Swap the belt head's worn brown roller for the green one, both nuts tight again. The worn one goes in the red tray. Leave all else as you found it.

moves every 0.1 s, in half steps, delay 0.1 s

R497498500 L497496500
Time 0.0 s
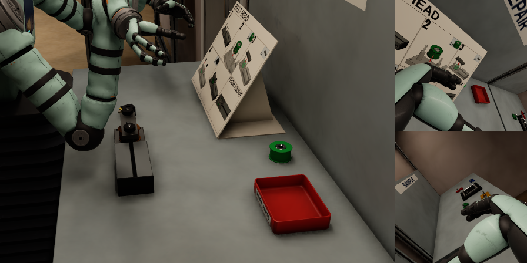C527 R487580484593521469466510406080t513490603i518589604m503589605e434640510 L483600612493499400407463507081t513510603i518411604m503411605e403625684

B499498502
B496491506
B493482511
B490474516
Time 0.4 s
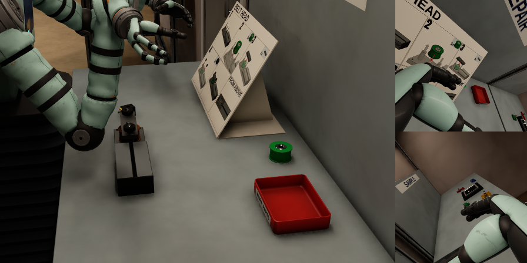C527 R488580484593521470467510406080t513490603i518589604m503589605e434640509 L482600612494498400407463506081t513510603i518411604m503411605e401625683

R497500485 B486465521
B483457526
B481451531
B479446534
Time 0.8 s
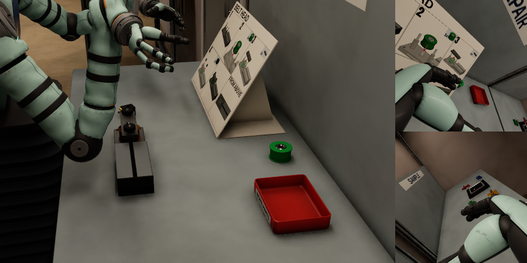C527 R491580474595520476474510404080t513490603i518589604m503589605e435640497 L476600602501499400407463499081t513510603i518411604m503411605e392624669

B478442537
L500498497 B477439539
B476436540
B476436540
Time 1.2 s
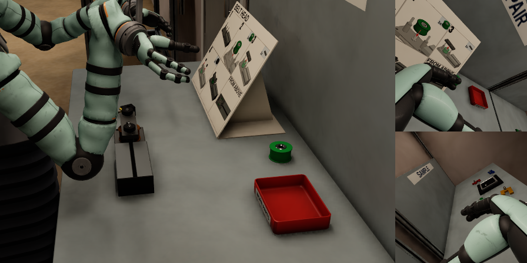C527 R497580462597520488485510402080t513490603i518589604m503589605e439640479 L468600587513499401408463489081t513510603i518411604m503411605e377625645

B476437539
B476439538
B478443536
B480447533
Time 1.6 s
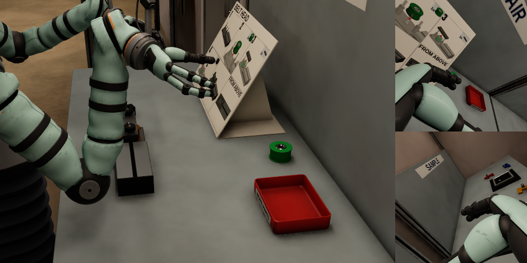C527 R505580448598521499497510401080t513490603i518589604m503589605e445640459 L462600569525499403410463478081t513510603i518411604m503411605e364625616

B482453529
B484460525
B487468521
B491476515
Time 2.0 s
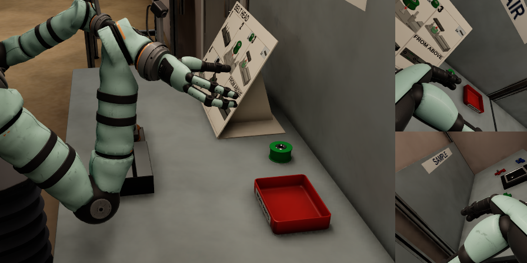C527 R512581439598521508506510401080t513490603i518589604m503589605e452640444 L459600556533499406412463470081t513510603i518411604m503411605e357625593

B494484509
B497493504
hold
hold
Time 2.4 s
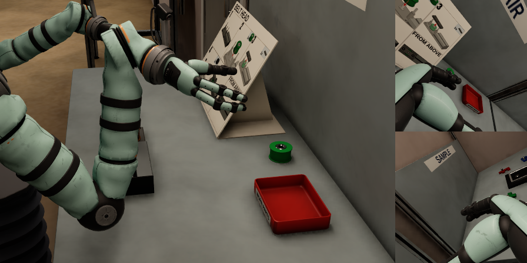C527 R515581437597521510508510401080t513490603i518589604m503589605e454640440 L458600552535499406413463468081t513510603i518411604m503411605e354625585

hold
hold
hold
hold
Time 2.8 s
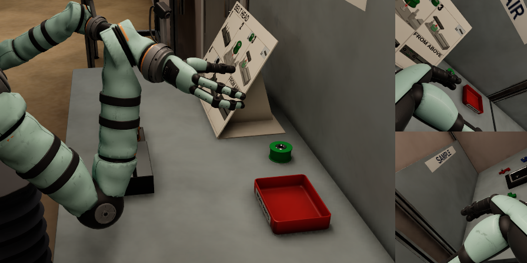C527 R514580438597521510508510401080t513490603i518589604m503589605e454640439 L457600553535499406413463468081t513510603i518411604m503411605e354625585

hold
hold
hold
Li499500500m500504500
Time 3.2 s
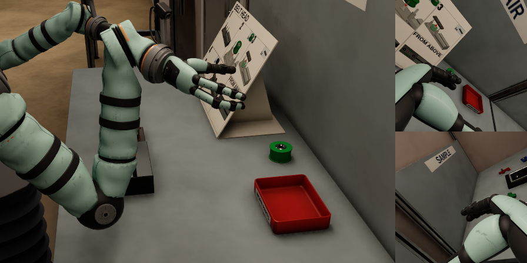C527 R514580437597521510508510401080t513490603i518589604m503589605e454640439 L457600553535499406413463468081t513510603i518411604m503411605e354625585

Li498500500m500524497
Li496500500m501545480
Li496500500m501546466
Lm501529461
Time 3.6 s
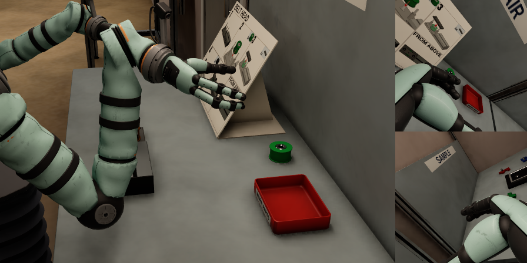C527 R514580437597521510508510401080t513490603i518589604m503589605e454640439 L457600553535499406413463468070t513510603i515411604m505444596e354625585

Lm500511478
hold
Lm501501496
hold
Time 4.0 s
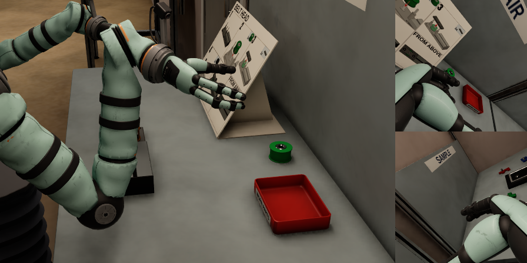C527 R514580437597521510508510401080t513490603i518589604m503589605e454640439 L457600553535499406413463468061t513510603i513412604m504463567e354625585

Ri499500500m500496500
Ri498500500m500476497
Ri496500500m501455480
Ri496500500m501454466
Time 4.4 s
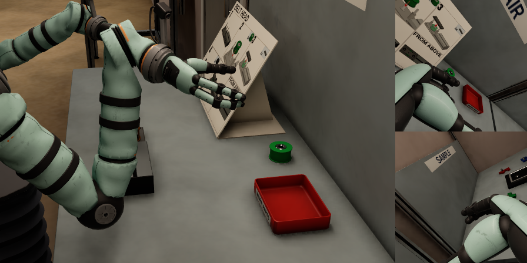C527 R514580437597521510508510401080t513490603i517589604m503576604e454640439 L457600553535499406413463468060t513511603i513412604m506463563e354625585

Rm501471461
Rm500489475
hold
Rm501499496
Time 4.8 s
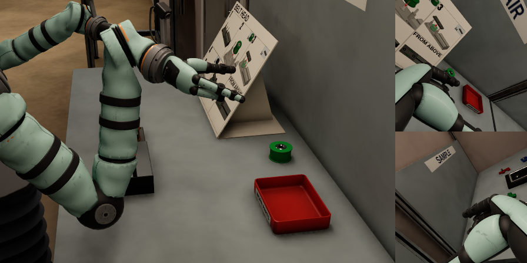C527 R514580437597521510508510401060t513490603i513588604m505537565e454640439 L457600553535499406413463468060t513511603i513412604m506463563e354625585

hold
R499492498498500497500
R500476500495502489500
R501452502488506477500e518490480
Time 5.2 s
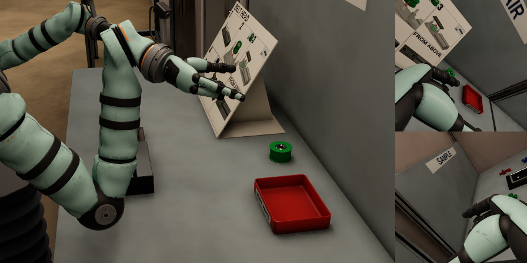C527 R514579437598519509508509401060t513489603i513588604m505537563e455640439 L457600553535499406413463468060t513511603i513412604m506463563e354625585

R501428509482506464500e527484469
R498408521474504450500e535476450
R489390540466500436500e542468435
R479382567458490424500e544458424
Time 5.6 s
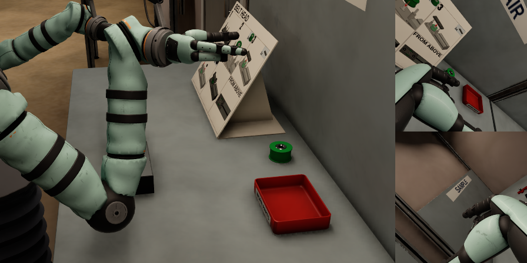C527 R514562441599489505504491400060t513489603i513588604m506537562e460636432 L457600553535499406413463468060t513511603i513412604m506463563e354625585

R469390601452476419500e545446416
R459416635446458421500e544436414
R453454661446438428500e539432428
R449494677453420445500e536434454
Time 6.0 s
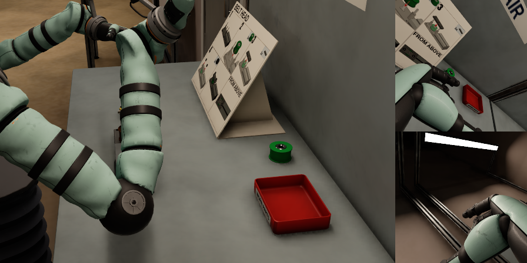C527 R507540467574444537508453412060t513489603i513588604m506537562e470625417 L458600553535499406413463468060t513511603i513412604m506463563e354625585

R443526678460408465500e535438480
R440554671460400482500e533440494
R443578654456400497500
R451596631451408511500
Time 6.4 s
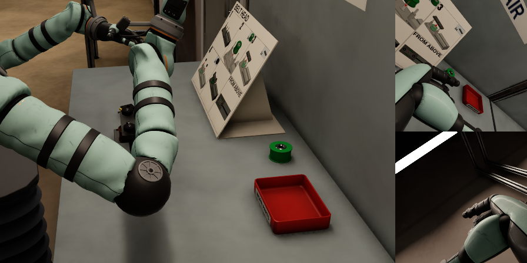C527 R493548507517450585544427448060t513489603i513588604m506537562e477613414 L458600553535499406413463468060t513511603i513412604m506463563e354624585

R461610607446418521500e526442499
R473618583445430530500e523442498
R489618560444444535500e518448497
R499612540445458537500e514452495
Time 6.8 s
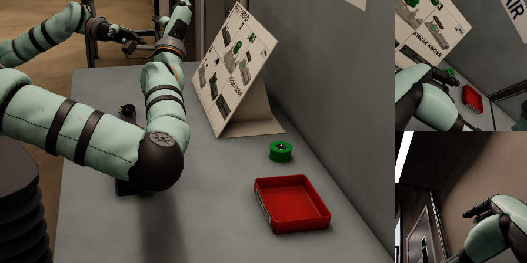C527 R485573529470482594571430509060t513489603i513588604m506537562e482603415 L458600553535499406413463468060t513511603i513412604m506463563e354625585

R506602523451470535500e512458496
R510586510456480531500e509462496
R511568502464488526500e506472498
R510548497476494517500e503482498
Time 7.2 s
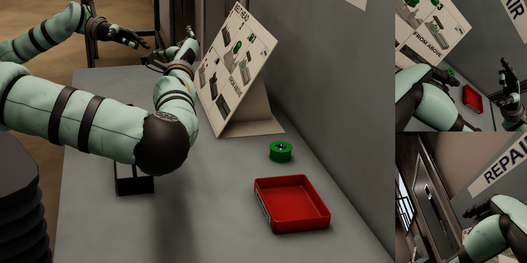C527 R486595534453503588580458544060t513489603i513588604m506537562e485594414 L458600553535499406413463468060t513511603i513412604m506463563e354625585

R506526498485496510500
R502508499
hold
hold
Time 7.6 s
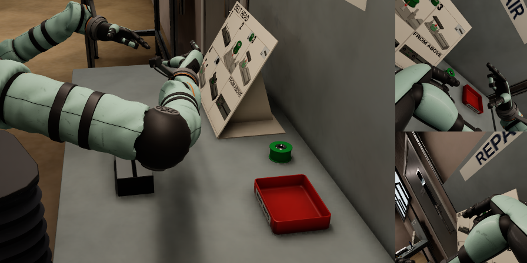C527 R487601533450507586581468549060t513489603i513588604m506537562e485592414 L458600553535499406413463468060t513511603i513412604m506463563e354625585

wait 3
R496494498
R495494496
hold
R497496500
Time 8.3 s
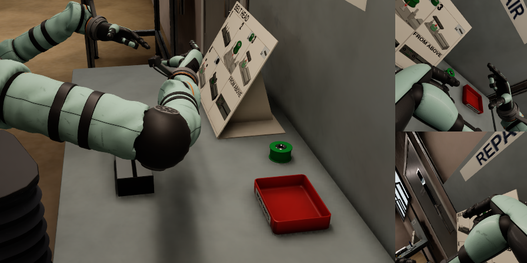C527 R487601533450507586581468549060t513489603i513588604m506537562e485592413 L458600553535499406413463468060t513511603i513412604m506463563e354625585

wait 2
L497500500504502499500
L495506503509504499500
L494516512518506497500
L491524519528508497500
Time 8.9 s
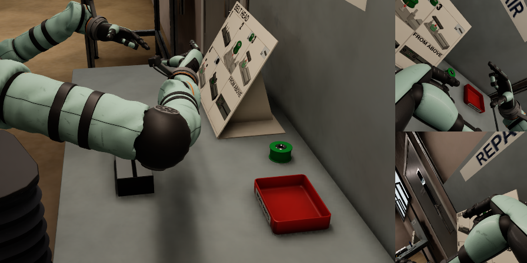C527 R487601533450507586581468549060t513489603i513588604m506537562e485592413 L457601553533502406412464468060t513511603i513412604m506463563e354624585

L487532529539514496500
L482540540551518495500t500499500i500501500
L481544543557520494500t500494501i500507501
L482546540558520495500t500488501i500512501
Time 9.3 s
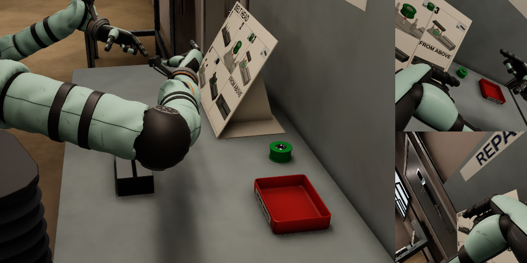C527 R487601533450507586581468549060t513489603i513588604m506537562e485592413 L455610560525528407408476468060t513510603i513413605m506463563e353621588

L484552533558520495500t500485501i500510500
L490562520558520495500t500487500
L496562505551516495500t500495500i500506499e507514490
L501558494541514495500t500495500i500503500
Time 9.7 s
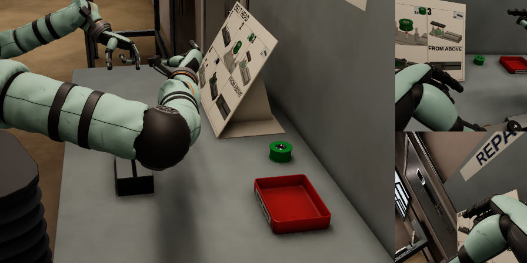C527 R487601533450507586581468549060t513489603i513588604m506537562e485592413 L451624568514565425403493476039t513496605i513426606m506463563e353619590

L505544489528510497500i499500500
L505528489517506500500t501484499i501512499m500500498
L501514492510502500500t500498500i500502500m500500499
Lt500501500
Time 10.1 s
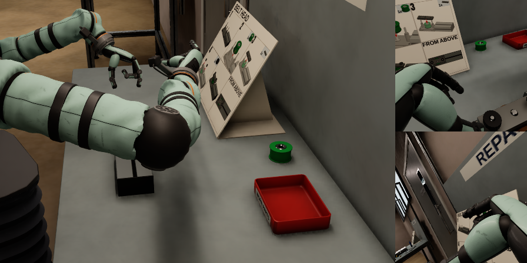C527 R487601533450507586581468549060t513489603i513588604m506537562e485592413 L452635567510580440401499483031t513490605i513430606m506463563e354622587

hold
hold
hold
hold
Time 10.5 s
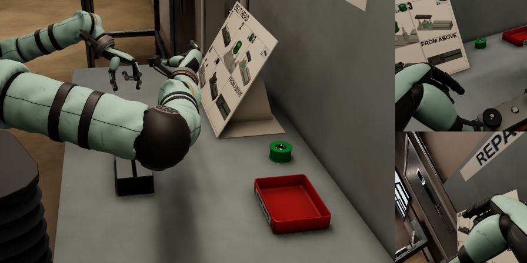C527 R487601533450507586581468549060t513489603i513588604m506537562e485592413 L452635566510581442401500483031t513490605i513431606m506463562e354622587

L497496500
L497494500
hold
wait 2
R493498500498500501500
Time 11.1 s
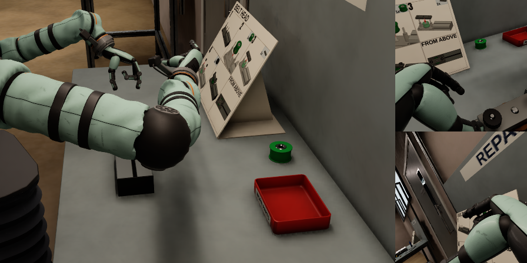C527 R487601533450507586581468549060t513489603i513588604m506537562e485592413 L452635566510581442401500483031t513491605i513431606m506463562e354622587

R482504503494494502500
R465512506490486503500e499508506
R446520507482480503500e498514504
R433530506474476501500e497518507
